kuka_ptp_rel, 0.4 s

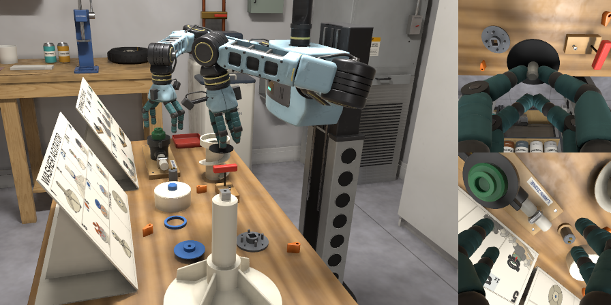R joints 104 19 -99 86 -77 87 108, 486 -35 164, 0 0 -100, -73 68 0, 87, tips 19 -51 131, 19 51 131, -19 52 131, -19 -51 131. L joints 126 72 -111 112 -67 108 -49, 372 320 230, -21 0 -98, 0 -100 0, 7, tips 19 9 130, 19 -14 131, -19 -7 130, -19 4 130. Torso joints 628. Base. Camera 636 1230 568, -26 -89 -37, -96 27 2

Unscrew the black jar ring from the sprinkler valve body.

R: PTP_REL {A1 0.93, A2 4.19, A3 -1.24, A4 2.11, A5 0.48, A6 -0.01, A7 14.69}
R: GRIP(97.1)
R: SET_thumb({thumb_x 0.0, thumb_y -4.1, thumb_z 0.0})
R: SET_index({index_x 0.0, index_y 3.7, index_z 0.1})
R: SET_middle({middle_x 0.0, middle_y 3.6, middle_z 0.1})
R: SET_ring({ring_x 0.0, ring_y -3.7, ring_z 0.1})
L: GRIP(0.0)
